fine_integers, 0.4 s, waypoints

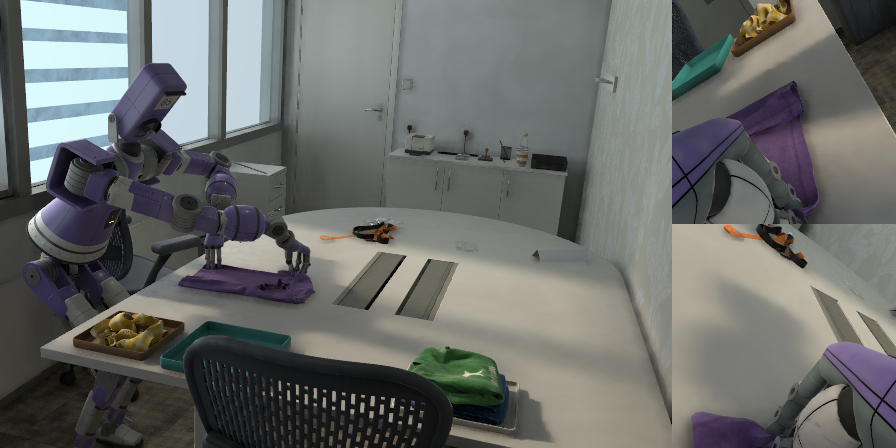R 625 196 19, 3 5 -100, 46 88 5, 0, tips 15 37 124, 21 51 125, 3 49 126, -12 47 122. L 331 141 16, 0 0 -100, -31 95 0, 0, tips 15 -37 126, 22 -51 126, 5 -52 125, -13 -47 121. Base. Camera 1359 -1879 782, -27 93 -26, 95 29 6
62538,19618,1937,7492,30344,793,0,1519,3711,12425,2127,5082,12538,262,4867,12567,-1243,4681,12167,33064,14146,1608,4922,-31024,-55,0,1548,-3743,12584,2232,-5146,12604,503,-5164,12544,-1294,-4723,12131,0,0,0

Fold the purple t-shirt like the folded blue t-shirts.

62671,18066,3700,7641,30313,1084,0,1867,6627,11080,1929,3404,11725,473,3947,12041,-1234,4743,12190,33185,13563,2855,4402,-31012,-737,39,1884,-7193,10997,1873,-3181,11713,504,-4258,12058,-1291,-4707,12127,0,0,0
